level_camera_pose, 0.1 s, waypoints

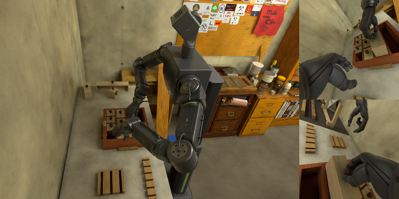R -25 894 938, 4 100 -5, -64 -2 -77, 7, tips 13 29 103, 19 49 105, 4 48 104, -9 36 47, -18 35 43. L -75 839 742, -1 100 0, 66 1 -75, 30, tips 12 -18 104, 20 -60 105, 5 -61 105, -9 -34 56, -18 -33 50. Base. Camera 1068, 5 61 79, 100 -9 0
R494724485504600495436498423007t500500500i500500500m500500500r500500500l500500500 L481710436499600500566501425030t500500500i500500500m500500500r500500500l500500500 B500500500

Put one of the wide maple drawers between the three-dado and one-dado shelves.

R494724485504600495436498423000t501516494i499491497m501495497r501499500 L481710435500600500567500426030
